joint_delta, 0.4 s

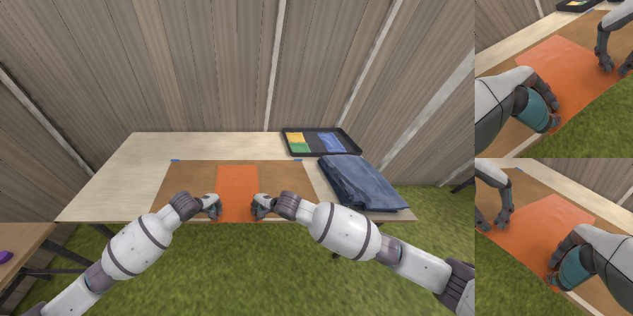R joints 35 48 -59 119 28 -59 54, 509 -92 826, -11 18 -98, 97 25 -6, 11, tips 22 42 153, 30 73 154, 6 74 154. L joints 18 38 -36 119 27 -67 38, 509 99 827, -11 -19 -98, -97 23 7, 10, tips 22 -43 153, 30 -73 154, 5 -74 155. Torso joints 562. Base. Head 0 42. Camera 120 0 1549, 74 0 -67, 0 -100 0

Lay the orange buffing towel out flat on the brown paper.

R487507501516491497509500t500500500i500501500m500501501 L486506501517492498508499t500500500i500500500m500500501 B500500500 E500500
